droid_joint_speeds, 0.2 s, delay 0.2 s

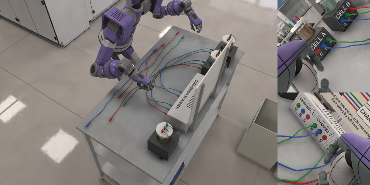R joints 12 34 35 135 55 -82 -16, 395 -351 97, 22 -8 -97, 92 33 18, 9, tips 18 30 106, 18 64 108, 6 43 74, -10 40 66. L joints 10 37 32 136 55 -79 -13, 397 337 98, 23 7 -97, -91 36 -19, 10, tips 18 -29 106, 18 -64 108, 6 -44 74, -10 -40 66. Torso joints 432. Base. Camera 962 -1199 1331, -38 51 -78, 83 56 -3

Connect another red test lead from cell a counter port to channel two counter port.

[0.01, 0.04, 0.02, -0.21, -0.27, -0.20, 0.37, 0.91, 0.000, 0.000, 0.000, 0.000, 0.000, 0.000, 0.000, 0.000, 0.000, 0.000, 0.000, 0.000, -0.01, 0.02, 0.02, -0.19, -0.27, -0.26, 0.41, 0.90, 0.000, 0.000, 0.000, 0.000, 0.000, 0.000, 0.000, 0.000, 0.000, 0.000, 0.000, 0.000, 0.000, 0.000, 0.000, 0.00]
